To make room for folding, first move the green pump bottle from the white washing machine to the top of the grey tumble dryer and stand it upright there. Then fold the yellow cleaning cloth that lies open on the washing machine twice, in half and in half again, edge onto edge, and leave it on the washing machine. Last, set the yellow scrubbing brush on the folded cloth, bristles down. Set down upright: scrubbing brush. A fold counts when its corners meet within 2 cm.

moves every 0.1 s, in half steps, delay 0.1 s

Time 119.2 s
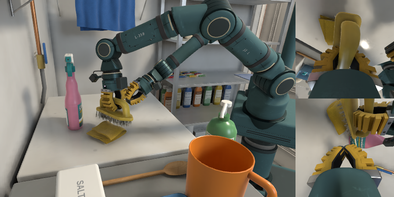C520 R483571440429553454455415471000e586499483 L473572414510598486562505579000e546496405

L500520500
L500516500
L498512500502500498500
L496510497505500497500
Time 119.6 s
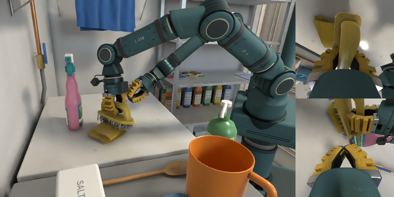C520 R484571441429553454455415471000e586499484 L473576415511598486562504578000e545498405

L497508495505500495500
L497504495505500497500
hold
hold
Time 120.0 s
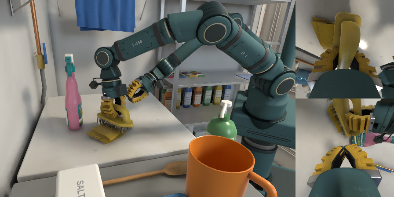C520 R484571441429553454455415471000e586499484 L473577414513599489562500579000e544500405

L497500495
L494500489
L490500482502502500500
L489498480502504500500
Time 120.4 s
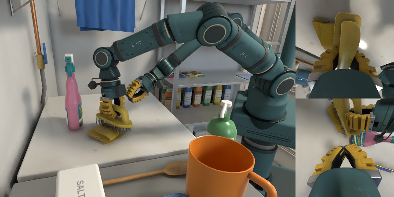C520 R484571441429553454455415471000e586499484 L472577412513599490562500578000e544501404

L487498476502504500500
L485500476504504501500
L487502476504504499500
L489502480503504496500
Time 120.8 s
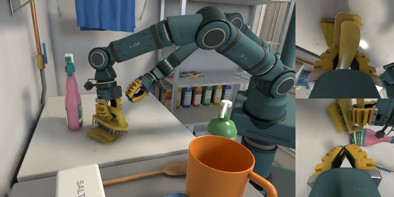C520 R484571441429553454455415471000e586499484 L469577407513599492564498576000e542504403

L490502484505504497500
L493502491507502495500
hold
L498502500
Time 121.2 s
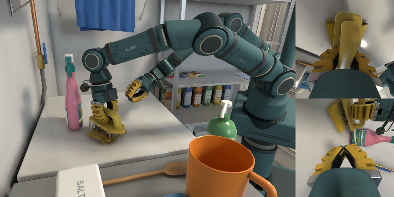C520 R484571441429553454455415471000e586499484 L467577404516599495566493575000e541508402

hold
L500500500
L500500500500500500540
L500500500500500500540
L500500500500500500540
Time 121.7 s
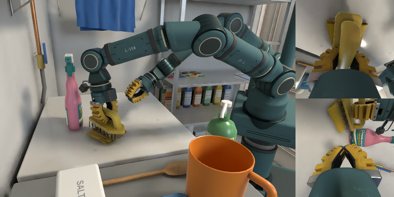C520 R484571441429553454455415471000e586499484 L467577404516599495566493575000e541508402

L500500500500500500540
L500502500500500500529
hold
L500500500
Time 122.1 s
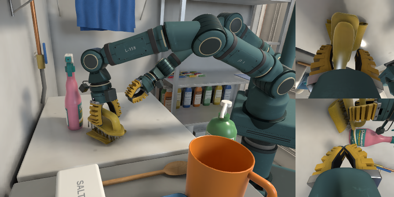C520 R484571441429553454455415471000e586499484 L467577404516599495566493575057e541508402

hold
hold
hold
R517488509500500500514 L496478501
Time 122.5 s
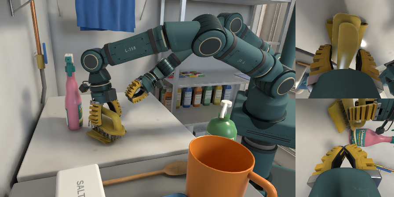C520 R484571441429553454455415471000e586499484 L467577404516599495566493575057e541508402

R534476519500500500524 L491456503
R545466523 L491434505
R547466523500500500538 L495426505500500500503
R549466525 L511420508
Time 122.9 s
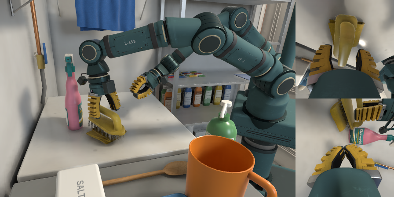C520 R491565445429553454455415471021e594488484 L465567405516599495566493575057e541505405

R549466525500500500517 L535420511
R549464525 L552426516e549434485
R547464525500500500509 L556436515
R543470523 L547452509
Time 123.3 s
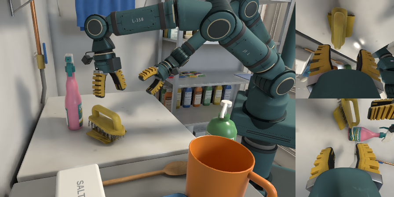C520 R502558450428553454456415472058e603478486 L473550407516599495566493575062e551491403

R536474517 L535464509
R519486511 L518482505
R506496503
hold
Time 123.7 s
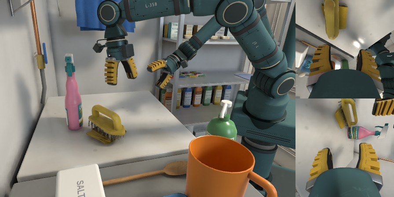C520 R508553454428553454456415472062e607474488 L480543409516599495566493575062e555487402

hold
L502500500
hold
hold
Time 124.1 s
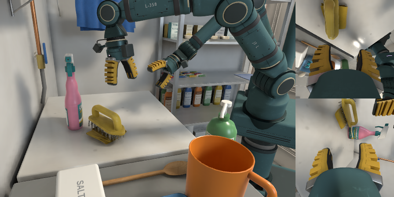C520 R508553454428553454456415472062e607474488 L480544409516599495566493575062e555487402

hold
hold
hold
hold
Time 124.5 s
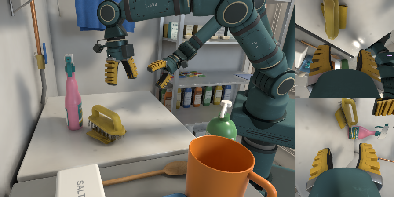C520 R508553454428553454456415472062e607474488 L480544409516599495566493575062e555487402

hold
hold
hold
hold
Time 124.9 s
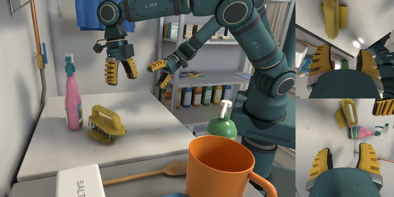C520 R508553454428553454456415472062e607474488 L480544409516599495566493575062e555487402

done
